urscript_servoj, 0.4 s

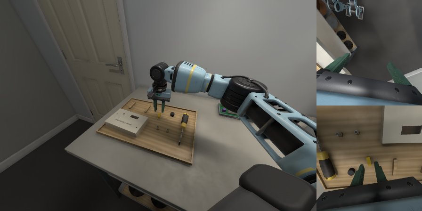R joints 123 33 -87 72 91 -94 77, 625 -236 61, 0 1 -100, 61 79 1, 29. L joints 141 74 -76 124 114 -114 55, 362 353 209, 0 0 -100, 0 100 0, 110. Torso joints 354. Base. Head -25 36. Camera 211 -37 421, 73 -34 -59, -42 -91 0
servoj([2.1395, 0.5761, -1.5205, 1.2586, 1.5810, -1.6363, 1.3407]) # right
rq_move(187) # right
servoj([2.4551, 1.2973, -1.3291, 2.1586, 1.9961, -1.9828, 0.9630]) # left
rq_move(0) # left
set_torso([0.354])
set_base([0.000, 0.000, 0.0000])
set_head([-0.4367, 0.6283])

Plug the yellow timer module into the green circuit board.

servoj([2.0881, 0.5831, -1.5269, 1.2727, 1.5512, -1.5913, 1.3586]) # right
rq_move(200) # right
set_base([0.000, 0.000, -0.0002])
